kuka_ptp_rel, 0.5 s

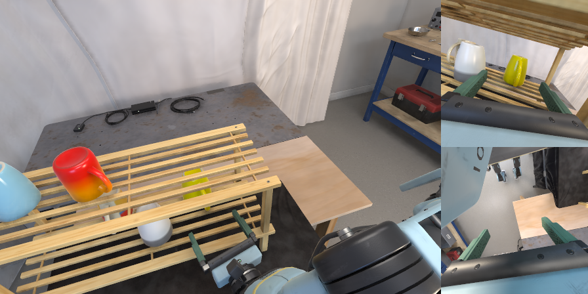R joints 156 5 -77 72 -44 115 -96, 299 13 496, 0 0 -100, 0 100 0, 110. L joints 42 121 -99 113 -85 -78 7, 254 663 162, 98 20 10, 19 -98 4, 110. Torso joints 478. Camera -88 713 702, 75 -18 -64, -29 -95 -7

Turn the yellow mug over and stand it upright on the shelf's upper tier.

L: PTP_REL {A1 -1.57, A2 -0.64, A3 6.11, A4 -1.51, A5 -0.76, A6 7.49, A7 -0.06}
